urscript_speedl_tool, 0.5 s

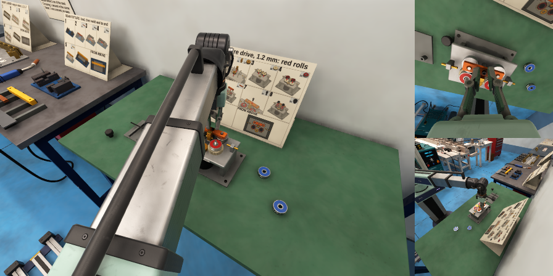R 9 403 448, 0 100 0, 98 0 -18, 16. Base. Camera 546, -2 72 69, 100 2 0

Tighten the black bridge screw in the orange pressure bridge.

speedl(in_tool([0.000, 0.000, 0.016, 0.00, 0.00, -0.20]), a=5)
rq_move(213)
set_base([0.000, 0.000, 0.000])
